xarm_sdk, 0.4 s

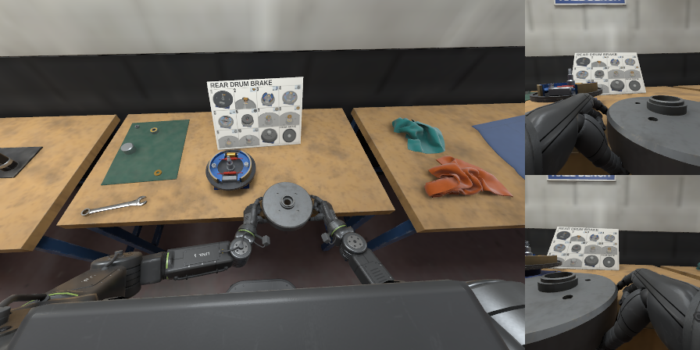R 411 -200 12, 49 60 -63, 87 -29 40, 51, tips 5 -4 103, 11 82 105, 5 37 63, -8 34 56, -18 33 50. L 413 -30 9, 47 -61 -64, -88 -27 -39, 50, tips 5 3 103, 11 -82 104, 5 -36 63, -8 -34 55, -17 -33 50. Base. Head -3 54. Camera 125 -5 643, 58 -3 -81, -5 -100 0
right.set_servo_cartesian([411.4, -199.6, 11.9, 147.9, -41.5, 94.2])
right.set_gripper_position(536)
right.move_thumb(4.6, -4.1, 103.0)
right.move_index(10.9, 81.8, 104.7)
right.move_middle(5.2, 36.7, 62.8)
right.move_ring(-8.2, 34.0, 55.7)
right.move_little(-18.2, 33.1, 49.5)
left.set_servo_cartesian([412.7, -29.9, 9.2, -148.4, -41.5, -95.0])
left.set_gripper_position(529)
left.move_thumb(4.8, 3.3, 103.2)
left.move_index(11.2, -82.4, 104.4)
left.move_middle(5.3, -36.5, 62.5)
left.move_ring(-7.9, -33.7, 55.2)
left.move_little(-17.4, -33.0, 49.9)
base.move(0.0, 0.0, 0.0)
head.move(-2.9, 54.4)

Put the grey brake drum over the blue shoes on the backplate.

right.set_servo_cartesian([409.4, -197.5, 15.3, 154.5, -45.2, 90.7])
right.set_gripper_position(369)
right.move_thumb(20.4, 2.8, 105.0)
right.move_index(16.0, 74.7, 106.4)
right.move_middle(5.2, 37.0, 62.1)
right.move_ring(-8.3, 34.1, 55.7)
right.move_little(-18.1, 33.1, 49.6)
left.set_servo_cartesian([413.2, -34.1, 15.1, -154.7, -45.3, -91.6])
left.set_gripper_position(378)
left.move_thumb(19.8, -2.2, 105.3)
left.move_index(15.2, -75.5, 106.3)
left.move_middle(5.3, -36.5, 62.6)
left.move_ring(-7.9, -33.8, 54.8)
left.move_little(-17.3, -33.0, 49.6)
base.move(-0.1, 0.1, 0.0)
